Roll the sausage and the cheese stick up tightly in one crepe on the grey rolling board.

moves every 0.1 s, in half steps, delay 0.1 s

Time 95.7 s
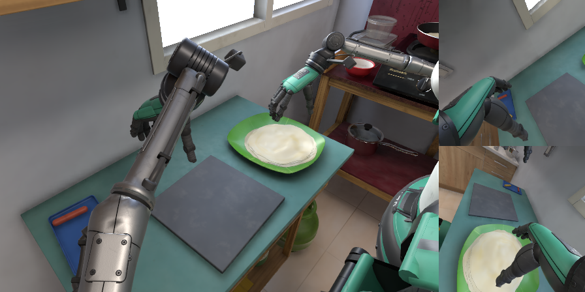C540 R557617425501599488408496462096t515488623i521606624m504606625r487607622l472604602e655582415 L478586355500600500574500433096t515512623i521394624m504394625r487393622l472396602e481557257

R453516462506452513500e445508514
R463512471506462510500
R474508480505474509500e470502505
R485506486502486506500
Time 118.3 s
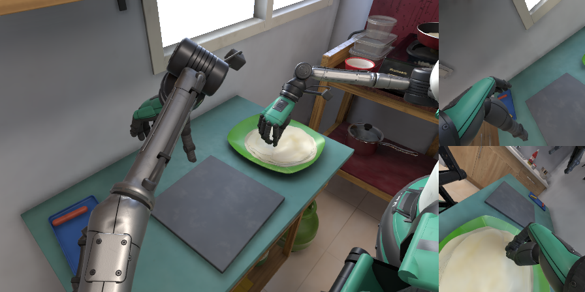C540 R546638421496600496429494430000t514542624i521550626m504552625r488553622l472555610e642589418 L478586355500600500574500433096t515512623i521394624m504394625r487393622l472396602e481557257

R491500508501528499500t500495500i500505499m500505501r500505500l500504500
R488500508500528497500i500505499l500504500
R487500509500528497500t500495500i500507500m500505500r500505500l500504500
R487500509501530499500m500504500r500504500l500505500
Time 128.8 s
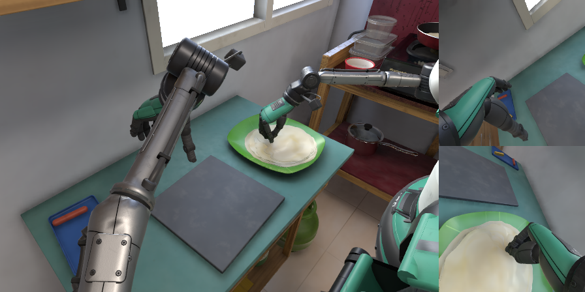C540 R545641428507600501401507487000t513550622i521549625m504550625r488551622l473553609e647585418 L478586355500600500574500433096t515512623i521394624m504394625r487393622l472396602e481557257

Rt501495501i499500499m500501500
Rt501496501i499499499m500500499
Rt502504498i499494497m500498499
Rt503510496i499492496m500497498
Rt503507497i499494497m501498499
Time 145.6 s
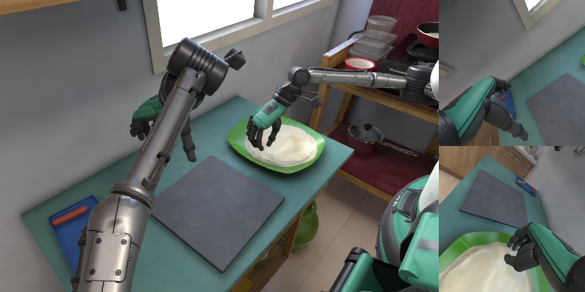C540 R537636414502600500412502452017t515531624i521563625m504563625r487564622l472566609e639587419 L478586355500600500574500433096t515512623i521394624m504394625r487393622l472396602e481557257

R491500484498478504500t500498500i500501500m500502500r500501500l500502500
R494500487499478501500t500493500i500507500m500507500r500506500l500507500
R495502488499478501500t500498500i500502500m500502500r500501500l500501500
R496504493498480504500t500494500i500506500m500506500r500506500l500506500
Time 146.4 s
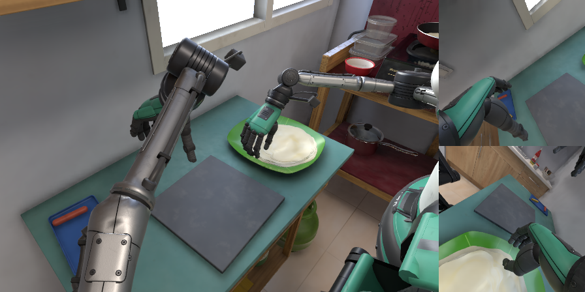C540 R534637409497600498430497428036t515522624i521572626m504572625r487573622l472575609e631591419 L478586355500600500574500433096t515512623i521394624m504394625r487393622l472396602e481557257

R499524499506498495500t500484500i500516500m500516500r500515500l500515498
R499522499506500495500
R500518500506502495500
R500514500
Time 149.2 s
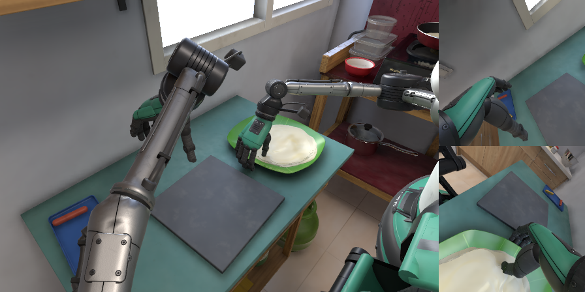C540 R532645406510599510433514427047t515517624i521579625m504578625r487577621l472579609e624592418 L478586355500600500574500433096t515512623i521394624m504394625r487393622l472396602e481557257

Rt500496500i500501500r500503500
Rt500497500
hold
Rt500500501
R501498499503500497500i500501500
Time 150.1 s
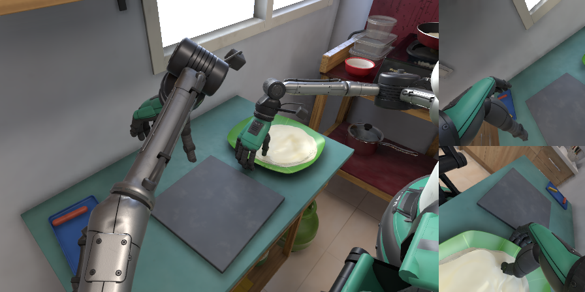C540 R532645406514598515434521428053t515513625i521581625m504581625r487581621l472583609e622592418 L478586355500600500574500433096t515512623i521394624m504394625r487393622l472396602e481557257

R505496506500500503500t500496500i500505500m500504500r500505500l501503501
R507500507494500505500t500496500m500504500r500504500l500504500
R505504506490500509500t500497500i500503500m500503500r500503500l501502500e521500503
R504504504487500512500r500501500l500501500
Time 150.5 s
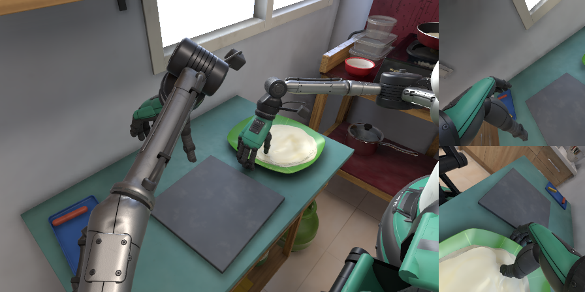C540 R533644407512598513434518427063t515508625i521586625m504586625r487586621l472588610e623592419 L479586355500600500574500433096t515512623i521394624m504394625r487393622l472396602e481557257

R505504503487500512500
R504504502488500511500
R503504503491500508500
R501504501494500505500
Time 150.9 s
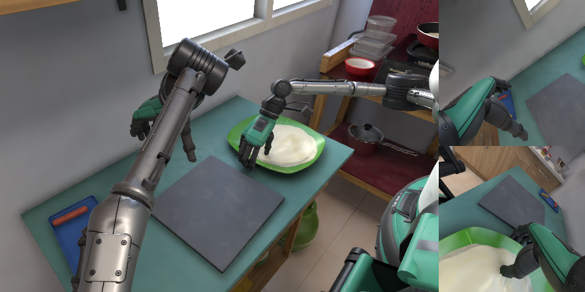C540 R533645408504600504433506426065t515507625i521587625m504587625r487587621l473588610e627592419 L478586355500600500574500433096t515512623i521394624m504394625r487393622l472396602e481557257

hold
hold
hold
R501506499i500499500r500497500l500498500
R500504497501500499500t500506500i500496500m500498500r500494500l500495500
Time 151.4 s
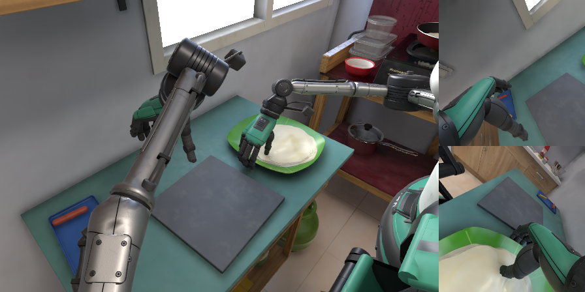C540 R533645408502600503433504426065t515507625i521587625m504587625r487587621l473588610e628593418 L478586355500600500574500433096t515512623i521394624m504394625r487393622l472396602e481557257

R497504497502500496500t500501500i500497500r500498500l500501499
R496504496t501504500i500495500m500495500r500497500l499503498
R495504494501498499500m500495500l499504498
R495502494503498497500i500496500m500495500r500496500l499503498
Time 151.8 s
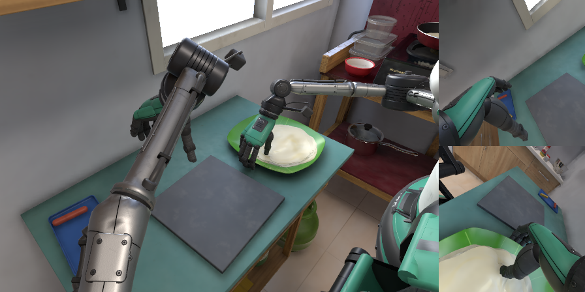C540 R533645407504600504433506426061t515507624i521582625m504583625r487582621l473583611e627593418 L479586355500600500574500433096t515512623i521394624m504394625r487393622l472396602e481557257

R495502494503500497500t500505500i500497500l499503498
R496502496t500505500i500496500m500496500r500496500l499500498
R496500496503500497500t500505500l499508498
R496500496504500496500t500508500i500497500m500496500r500496500
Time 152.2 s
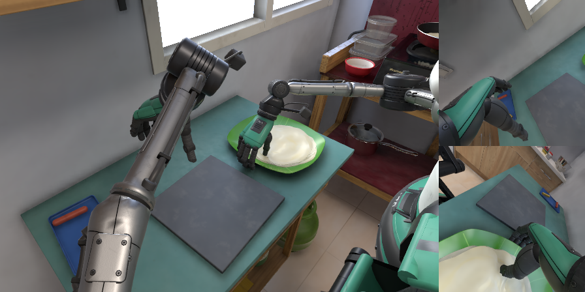C540 R532645407506600507433509426055t515508624i521577625m504578625r487578621l473583610e626593418 L479586355500600500574500433096t515512623i521394624m504394625r487393622l472396602e481557257

R495500494504500496500t500504500m500499500r500496500l500503499
R495500494506500495500t501512499i500494499m500497499r500494500l501500500
R496500493506500495500t500503500i500498500m500498500r500498500l500499500
R498498494506500495500t500505500i500499500m500498500l500494500
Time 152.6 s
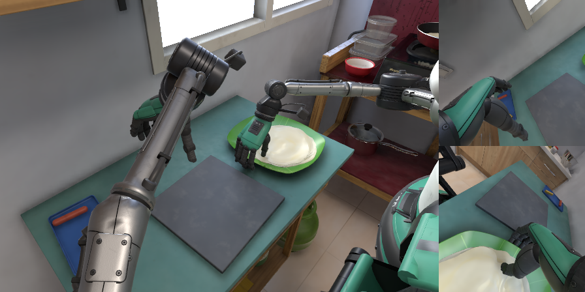C540 R531645406510599511433515427045t515514624i521573625m504575625r487572622l473589609e623592418 L478586355500600500574500433096t515512623i521394624m504394625r487393622l472396602e481557257

Rt500505500l500488500
Rl500489500
Rt500505500l500496500
Rt501508499i500497500m500498500r500496500l500495500
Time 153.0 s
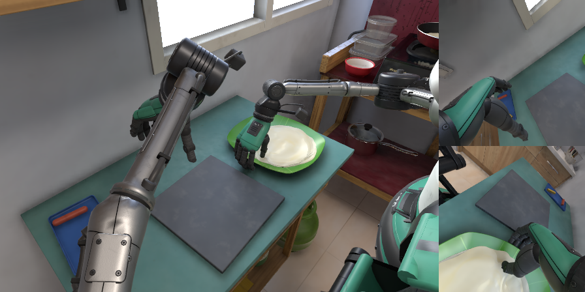C540 R531645405512598513434517427042t515516624i521573625m504573625r487573622l473577609e622592419 L478586355500600500574500433096t515512623i521394624m504394625r487393622l472396602e481557257

Rt500502500i500500501m500499500r500501500l500499500
R499492499t501505499i500499500m500499500r500499500l500497500
R499482499t500503500i500501500m500501500r500502500l500501500
R500470500499500501500
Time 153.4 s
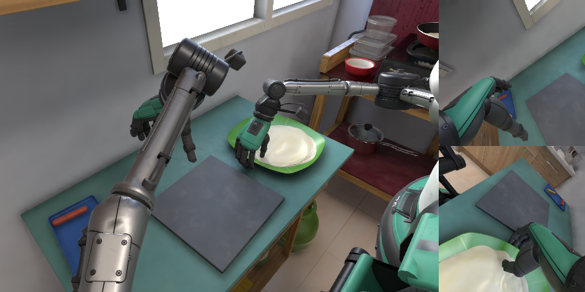C540 R531644405512598513434517427037t515520624i521572625m504572625r487572622l473574609e622592419 L478586355500600500574500433096t515512623i521394624m504394625r487393622l472396602e481557257

R504462502497500503500t500499500m499500500l500501500
R512464505496500504500t500500501
R521472511496500504500t500500501r500499500l500499500
R526484517496500504500t500505500i500498500m501499500
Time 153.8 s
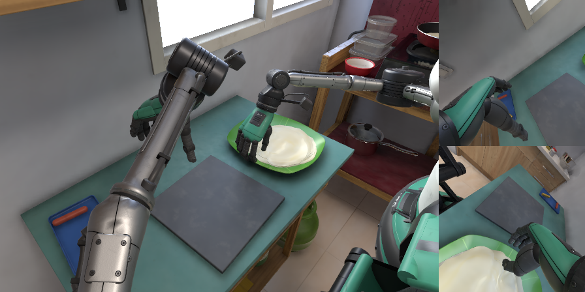C540 R532636406509599511433514427037t515520625i521572625m503572625r487573622l472575609e623590419 L478586355500600500574500433096t515512623i521394624m504394625r487393622l472396602e481557257

R531496520t500502499m501498500r500498500l500499500
R535500525497500503500l500499500
R538500531497500503500t500501500i500499500m500498500r500498500l500498500e538488501
R543502534496500501500t500504500i500499500m499500500r500499500
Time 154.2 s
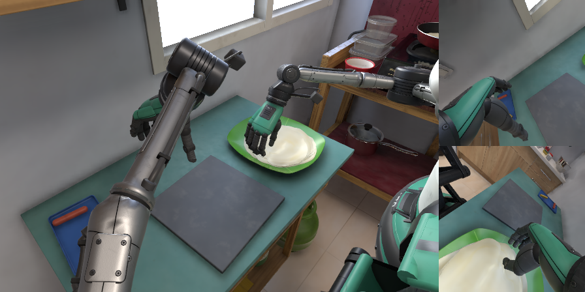C540 R539635411507599508433511426033t515523624i521570625m504571625r487571622l472574609e631589420 L478586355500600500574500433096t515512623i521394624m504394625r487393622l472396602e481557257

R549502534496500501500t500501500i500498500m500499500r500499500
R550502536497500503500t500502500r500499500l500499500
R549498537497500503500t500506499i500496500m500497500r500498500l500498500
R552500537497500503500t500501500i500499500m499500500
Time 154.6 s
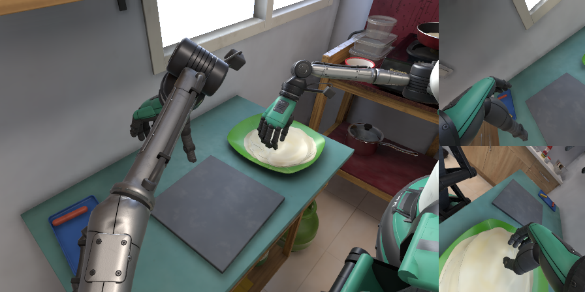C540 R548636417505600506433508426029t515525624i521569625m504570625r487570622l472572609e641586419 L478586355500600500574500433096t515512623i521394624m504394625r487393622l472396602e481557257

R550500538497500503500t500504499i500497499m500498499r500498500l500498500
R549500537497500503500t500498501i501500500m500499500r500499500
R546502537496500501500t500499501m500498501r500499500l500498500
R541504534496500501500t500501500i500499500m500500501r500499500
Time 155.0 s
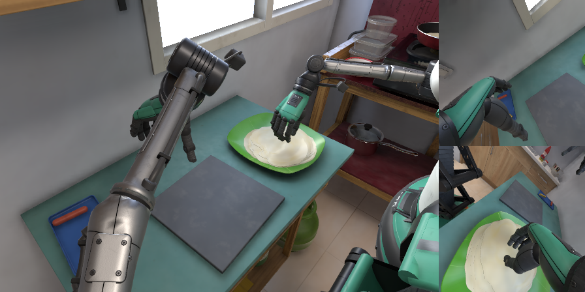C540 R560636426502600504433504426024t515528624i521566625m504567625r487568621l472570609e650584417 L478586355500600500574500433096t515512623i521394624m504394625r487393622l472396602e481557257

R536504532497500503500t500501500m500498500r500498500l500498500
R532506527497500503500t500503499
R528506523497500503500t500507498i500498499m500498499r500498500
R520510517t499500500i500501500r500499500
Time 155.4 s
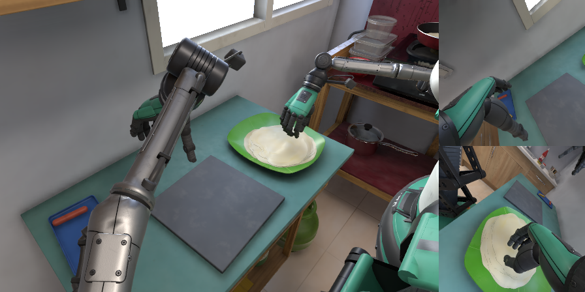C540 R568637432500600501433501426021t515530624i521565625m504566625r487566621l472568609e654582416 L478586355500600500574500433096t515512623i521394624m504394625r487393622l472396602e481557257

R513514512t500502500i500499500m500499500r500499500l500499500
R508518509t500497501i500501501
R504520504t501500500i500501500
R500518500501500499500t501507498i500498499m500498499
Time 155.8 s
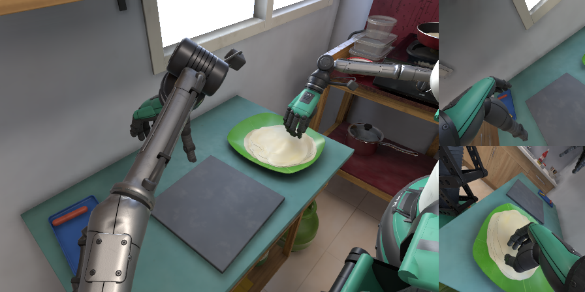C540 R570640435500600500433500426019t515531624i521565625m504565625r488565621l472567610e656582415 L478586355500600500574500433096t515512623i521394624m504394625r487393622l472396602e481557257

R499514499t500499500i500501500m501500500
R499512499t500503500i500498500m500499500
R500510500t500506499i500496500m500498500
R500506500t501509497i500495499
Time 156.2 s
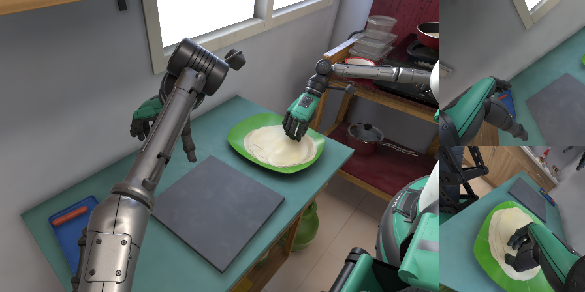C540 R570643435500600501433501426016t515533623i521565625m504564625r488564621l472567610e655583415 L478586355500600500574500433096t515512623i521394624m504394625r487393622l472396602e481557257

R500504500t499494502i500501501m500501501
Rm500502501
Rt499490502
Rt500491502
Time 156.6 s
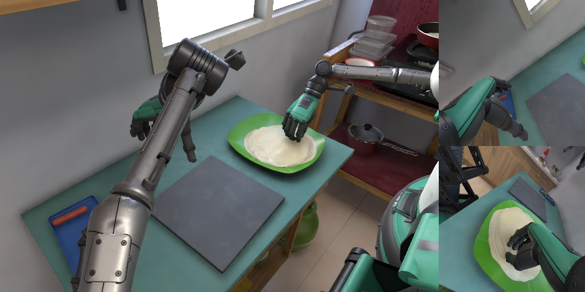C540 R570644435500600501433501426013t515536623i521563625m504564625r488564621l472567610e655583415 L478586355500600500574500433096t515512623i521394624m504394625r487393622l472396602e481557257

Rt500491502
hold
Rt500492501
hold
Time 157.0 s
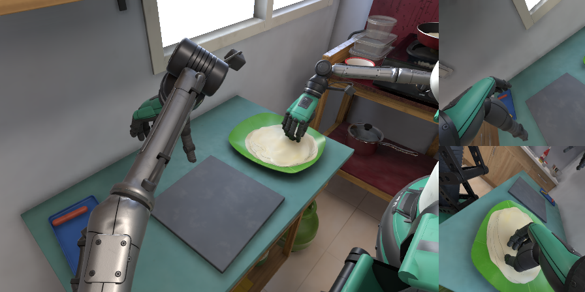C540 R570644435500600501433501426017t515531624i521564626m504564626r488564621l472567610e655583415 L478586355500600500574500433096t515512623i521394624m504394625r487393622l472396602e481557257

Rt501493501
Rt501494501
hold
hold
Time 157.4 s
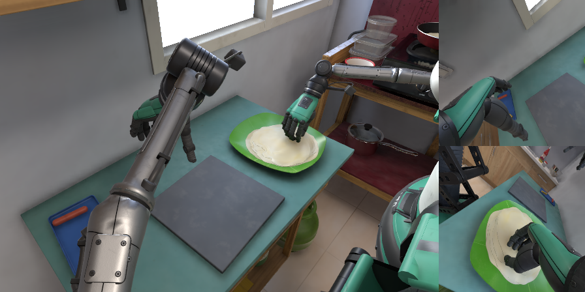C540 R570644435500600501433501426020t514529624i521564626m504564626r488564621l472567610e655583415 L478586355500600500574500433096t515512623i521394624m504394625r487393622l472396602e481557257

hold
hold
Rt502495501
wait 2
Rt501496502
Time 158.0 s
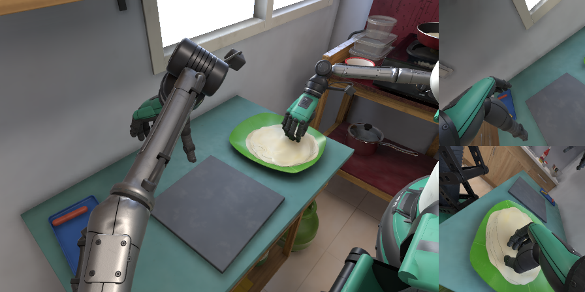C540 R570644435500600501433501426020t515529624i521564626m504564626r488564621l472567610e655583415 L478586355500600500574500433096t515512623i521394624m504394625r487393622l472396602e481557257

hold
hold
hold
Rt502496500
R503504500502500496500
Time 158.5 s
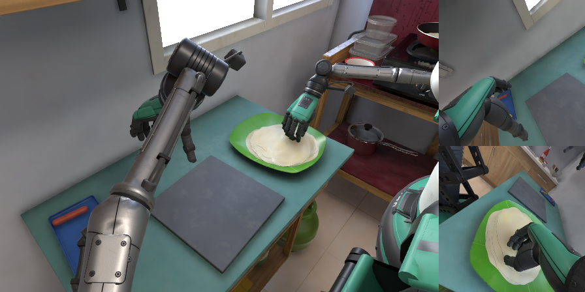C540 R570644435500600501433501426020t515529625i521564626m504564626r488564621l472567610e655583415 L478586355500600500574500433096t515512623i521394624m504394625r487393622l472396602e481557257

R501502499511500488500
R500500497516500485500t501494500i500503500m500503500r500502500l500502500e496490504
R501498499512500489500t501494500
R503498503503500497500t500496500r500502500
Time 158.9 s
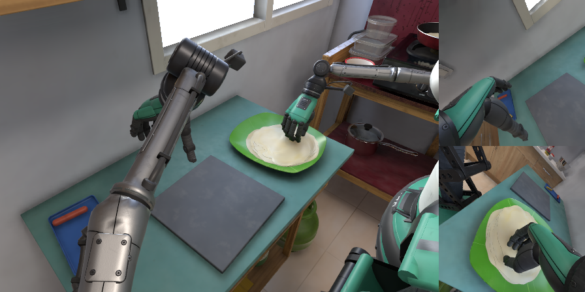C540 R570644435506600506433509426021t516528625i521564626m504564626r488565621l472567610e654583416 L478586355500600500574500433096t515512623i521394624m504394625r487393622l472396602e481557257

R503502503493500507500t499502500
R503504503487500512500t499504500i500501500
R501502501490500509500
R500502500494500505500t499500500i500502500m500502500r500502500l501503500
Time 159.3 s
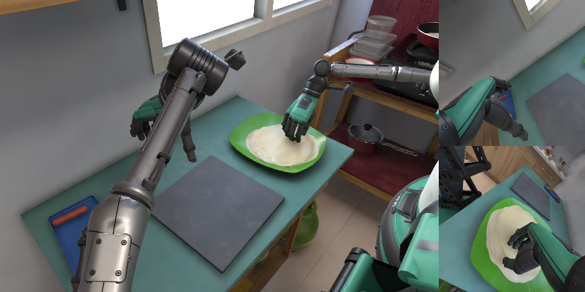C540 R570644435505600506433508426027t516525625i521566625m504567625r487567621l472569609e654582416 L478586355500600500574500433096t515512623i521394624m504394625r487393622l472396602e481557257

R499504499
R497504497t500497500i500503500m500503500r500503500l500503500
R497504497t500496500r500503500l500502500
R497504497t500496500i500502500m500502500r500503500l500502500
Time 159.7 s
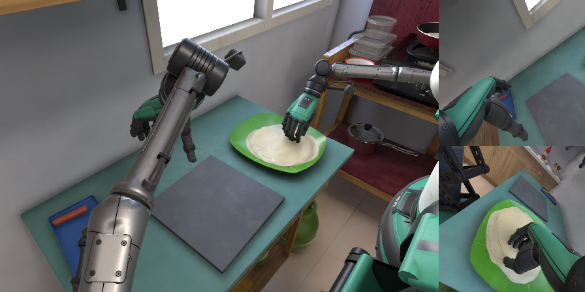C540 R570644435502600503433503426029t515525625i521569625m504569626r487569622l473571609e655582415 L478586355500600500574500433096t515512623i521394624m504394625r487393622l472396602e481557257

R497504497499500501500t500495500i500502500m500503500r500503500l500503500
R496504496t501495500i500503500m500503500r500503500l500503500
Rt501494500i500503500m500503500r500503500l500503500
R499504496t501495500i500503500m500503500r500503500l500503500
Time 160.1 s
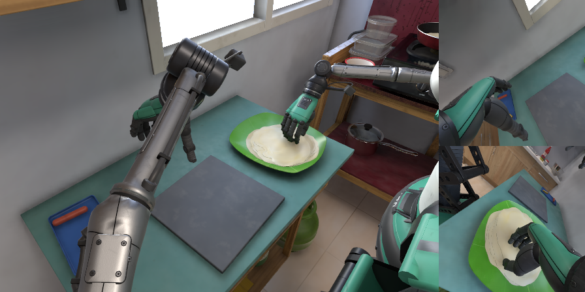C540 R569644434502600502433503426037t515521624i521572626m504572626r487573622l473575610e654583416 L478586355500600500574500433096t515512623i521394624m504394625r487393622l472396602e481557257

R499504496t501494500i500503500m500503500r500503500l500503500
R497504497t501494500i500503500m500503500r500503500l500504500
Rt501494500i500503500m500503500r500503500
R499502499t501493500i500504500m500504500r500503500l500503500
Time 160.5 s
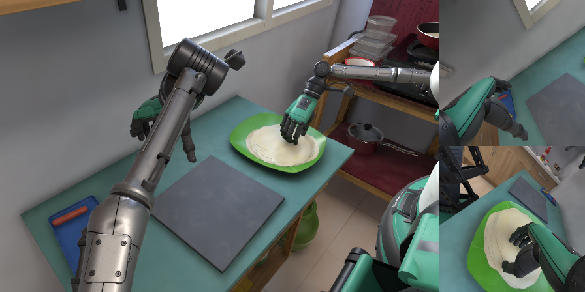C540 R569644433502600502433503426045t515516624i521576626m504576626r487577622l472579610e654583416 L478586355500600500574500433096t515512623i521394624m504394625r487393622l472396602e481557257

R499502496499500501500t501494500m500504500r500503500l500503500
R498502494i500503500m500504500
hold
Rt501499500
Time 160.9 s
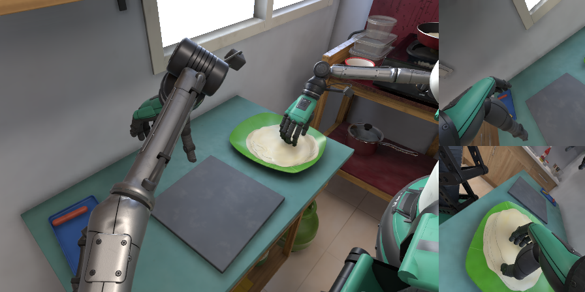C540 R568644432501600502433502426054t515511624i521580626m504580625r487580622l472583610e654583416 L478586355500600500574500433096t515512623i521394624m504394625r487393622l472396602e481557257

hold
Rt501501501
hold
R500504500503500497500t501501501m501500500
R499504499504500496500t501501500
R499504499504500496500t501501500m500499500
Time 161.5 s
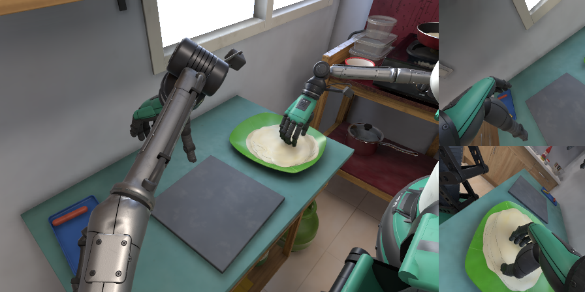C540 R568644432502600503433503426055t515511625i521580626m504581625r487581622l472583610e654583416 L478586355500600500574500433096t515512623i521394624m504394625r487393622l472396602e481557257

R499506499504500496500t501500500i500502500m499502500r500502500l500502500
hold
R497506497t500498500i499505500m500504500r500503500l500503500
R497506497m500504501
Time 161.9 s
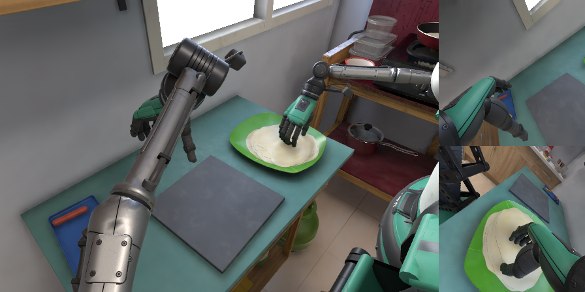C540 R568644432504600505433507426055t516511625i521580625m504581625r487582622l472585610e654583416 L479586355500600500574500433096t515512623i521394624m504394625r487393622l472396602e481557257

R496506496500500500500t499497500i500508500m500506501r500503500l500503500
Ri500508500m500506501r500503500
R496506496499500499500t500497500i500508500m500507501r500503500l500502500
R496506496i500508500m500507501r500503500
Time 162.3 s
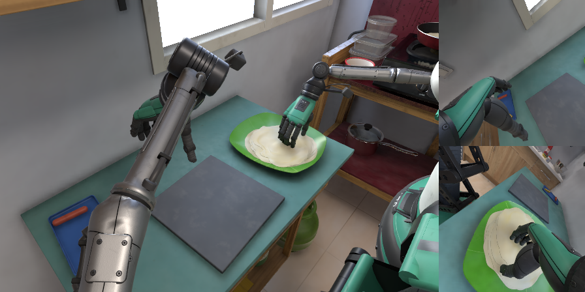C540 R567644432503600505433506426061t515509625i521585625m504584625r487585622l472589609e654583416 L479586355500600500574500433096t515512623i521394624m504394625r487393622l472396602e481557257

R498504494t500496499i500508499m500508500r500503500l500503499
R498504494t500497500m500508500l500503499
R496506496500500500500t500496500i501506499m501508500r500503500l500504498
R496504496m501507500
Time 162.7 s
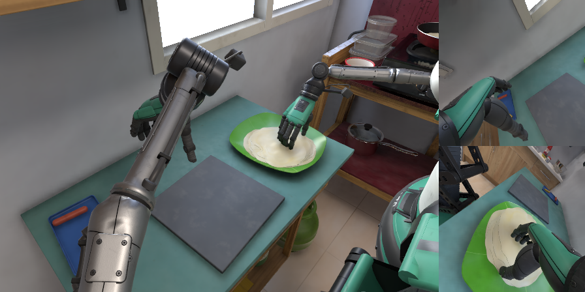C540 R567644431504600504433505426073t515504624i521593625m504591625r487589622l472591609e653583416 L479586355500600500574500433096t515512623i521394624m504394625r487393622l472396602e481557257

R496504496t500499500i500502501l500502499
Ri500499501m500504501l500501500
Ri500498501
Ri500497500m500502501
Ri500497500
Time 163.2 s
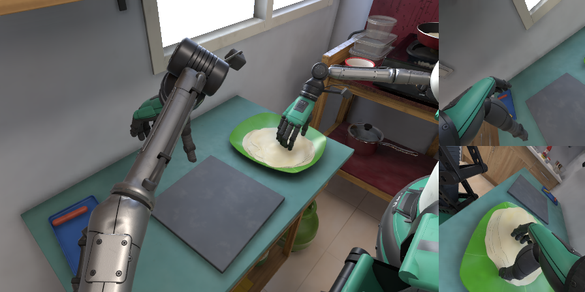C540 R566644431503600504432505426077t515503624i521595625m504594625r487591622l472593608e653583416 L479586355500600500574500433096t515512623i521394624m504394625r487393622l472396602e481557257

Ri500497500m499502501
Ri500497500m499502501
Rm499501501
R500498500i500498500
R500488500i500498500m500500501
R499478499i500499500m500499500
R499472499501500499500t500502500i500497500m500499499r500498500l500497501
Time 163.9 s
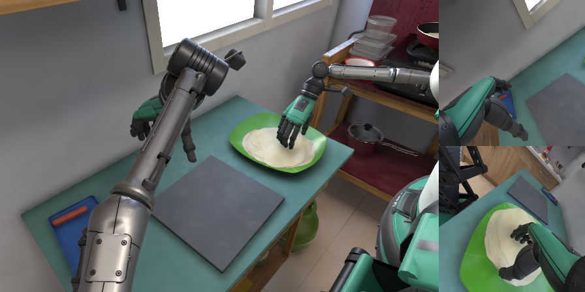C540 R566643430503600504433505426074t515503624i521590625m504593626r487591622l472593608e653583416 L478586355500600500574500433096t515512623i521394624m504394625r487393622l472396602e481557257

R492470491503498497500t500503500m500496499r500497500
R483470481504500496500m500500499r500495500l500496501
R473474473506500495500t500512500i500493500m500497500r500496500l500497501
R467478465506500495500t500503500i500495500m500496500r500497500l500496500
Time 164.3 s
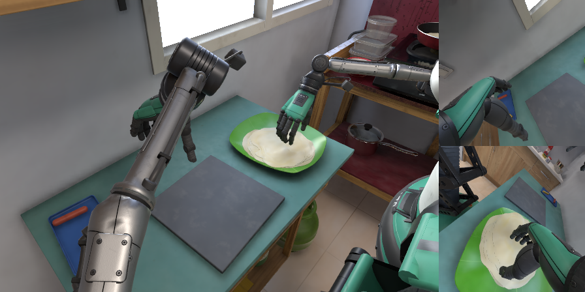C540 R565637429505600506433508426069t515505624i521588625m504590625r487588622l472589609e653582416 L479586355500600500574500433096t515512623i521394624m504394625r487393622l472396602e481557257

R465484464506500495500t500503500m500495500r500497500
R465490464506500495500t500502500i500498500m500495500r500496500l500496500
R467494465504500496500m500495500l500498500e471502507
R469498466503500497500t500504500i500497500m500495500r500496500l500497500
